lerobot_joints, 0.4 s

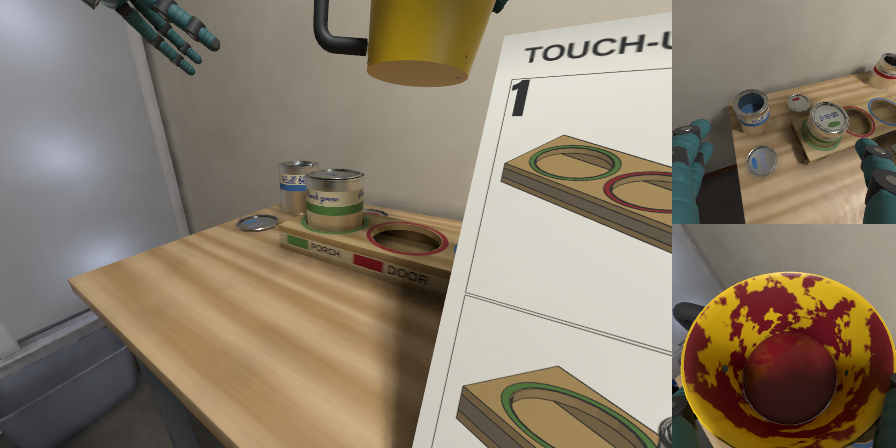R joints 103 40 -55 104 72 -71 144, 493 97 345, 53 54 -65, 63 -76 -12, 115, tips 0 -62 147, 12 77 144, -12 65 147. L joints 20 77 28 106 -88 78 -95, 477 430 314, 72 -33 -61, -43 -91 0, 126, tips 0 75 145, 12 -74 147, -12 -74 147. Torso joints 481. Base. Head 28 22. Camera 191 43 214, 82 44 -38, 47 -88 0
{"right_j1.pos": 102.7, "right_j2.pos": 40.3, "right_j3.pos": -55.0, "right_j4.pos": 104.1, "right_j5.pos": 71.6, "right_j6.pos": -71.0, "right_j7.pos": 143.5, "right_grip.pos": 92, "right_thumb_x.pos": 0.0, "right_thumb_y.pos": -61.6, "right_thumb_z.pos": 146.7, "right_index_x.pos": 11.5, "right_index_y.pos": 77.3, "right_index_z.pos": 144.0, "right_middle_x.pos": -11.5, "right_middle_y.pos": 64.7, "right_middle_z.pos": 146.6, "left_j1.pos": 20.0, "left_j2.pos": 77.4, "left_j3.pos": 27.7, "left_j4.pos": 106.0, "left_j5.pos": -87.8, "left_j6.pos": 78.1, "left_j7.pos": -94.9, "left_grip.pos": 100, "left_thumb_x.pos": 0.0, "left_thumb_y.pos": 75.1, "left_thumb_z.pos": 145.5, "left_index_x.pos": 11.5, "left_index_y.pos": -74.1, "left_index_z.pos": 146.5, "left_middle_x.pos": -11.5, "left_middle_y.pos": -74.1, "left_middle_z.pos": 146.5, "t1.pos": 481.2, "forward.pos": 0.0, "left.pos": 0.0, "turn_left.pos": 0.0, "pan.pos": 28.1, "tilt.pos": 22.0}

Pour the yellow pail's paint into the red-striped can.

{"right_j1.pos": 102.7, "right_j2.pos": 40.4, "right_j3.pos": -54.9, "right_j4.pos": 104.3, "right_j5.pos": 71.6, "right_j6.pos": -70.9, "right_j7.pos": 143.6, "right_grip.pos": 80, "right_thumb_x.pos": 0.0, "right_thumb_y.pos": -30.6, "right_thumb_z.pos": 146.3, "right_index_x.pos": 11.5, "right_index_y.pos": 72.3, "right_index_z.pos": 146.4, "right_middle_x.pos": -11.5, "right_middle_y.pos": 30.7, "right_middle_z.pos": 148.6, "left_j1.pos": 19.9, "left_j2.pos": 77.4, "left_j3.pos": 27.8, "left_j4.pos": 106.1, "left_j5.pos": -87.8, "left_j6.pos": 78.1, "left_j7.pos": -94.9, "left_grip.pos": 100, "left_thumb_x.pos": 0.0, "left_thumb_y.pos": 75.2, "left_thumb_z.pos": 145.4, "left_index_x.pos": 11.5, "left_index_y.pos": -74.1, "left_index_z.pos": 146.5, "left_middle_x.pos": -11.5, "left_middle_y.pos": -74.1, "left_middle_z.pos": 146.5, "t1.pos": 481.5, "forward.pos": 27.2, "left.pos": -65.0, "turn_left.pos": 2.8, "pan.pos": 28.1, "tilt.pos": 22.0}
